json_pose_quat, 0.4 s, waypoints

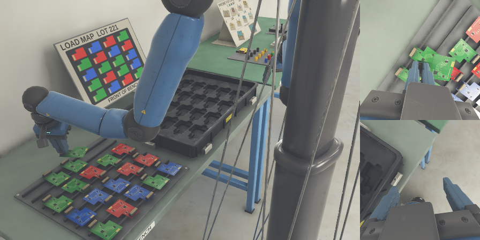R 341 -474 114, 39 -20 -90, -45 -89 0, 94. L 494 435 96, 20 -20 -96, -71 -71 0, 10. Base. Camera -479 665 729, 69 -51 -51, -62 -79 -4
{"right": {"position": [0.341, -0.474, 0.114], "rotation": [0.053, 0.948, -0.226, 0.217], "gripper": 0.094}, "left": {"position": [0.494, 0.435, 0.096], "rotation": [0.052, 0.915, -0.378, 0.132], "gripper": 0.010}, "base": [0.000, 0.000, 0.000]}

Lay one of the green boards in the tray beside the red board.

{"left": {"position": [0.507, 0.295, 0.102], "rotation": [0.031, 0.972, -0.173, 0.158], "gripper": 0.000}}
